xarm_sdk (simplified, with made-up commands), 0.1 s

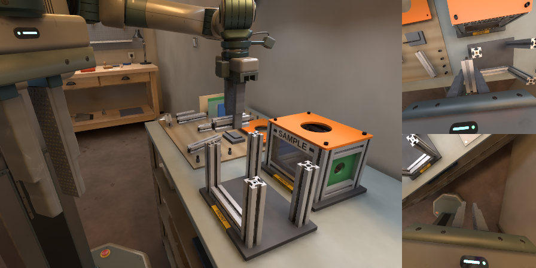R 467 -280 273, 0 0 -100, 0 -100 0, 20. L 564 157 198, 0 0 -100, 65 -76 0, 29. Base. Camera 671 -416 422, -30 86 -41, 95 32 -3
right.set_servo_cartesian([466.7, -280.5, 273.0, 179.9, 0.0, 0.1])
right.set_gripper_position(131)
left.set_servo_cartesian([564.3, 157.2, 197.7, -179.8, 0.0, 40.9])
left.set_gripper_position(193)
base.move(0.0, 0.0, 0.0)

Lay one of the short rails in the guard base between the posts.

right.set_servo_cartesian([466.5, -280.7, 272.8, 180.0, 0.0, 0.1])
left.set_servo_cartesian([580.4, 128.0, 193.5, -180.3, -0.2, 41.3])
left.set_gripper_position(121)
base.move(0.1, 0.1, 0.0)
